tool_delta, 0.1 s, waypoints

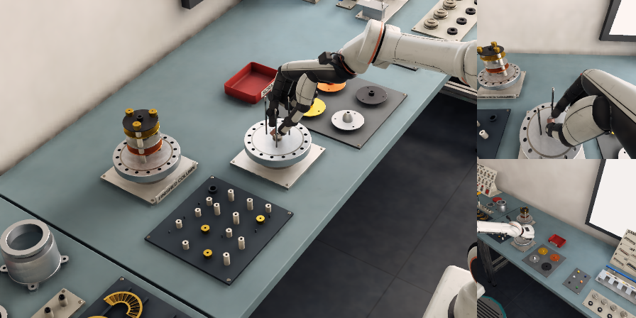R 40 985 1252, -42 86 -29, -57 0 82, 2, tips 21 50 177, 22 85 178, 9 62 102, -14 57 91, -30 55 83. Base. Camera 1079, -3 66 75, 100 5 0

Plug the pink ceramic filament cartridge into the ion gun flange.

R501499501500500500498t500507500i501495500m500501504r500500502l500500502 B500500500
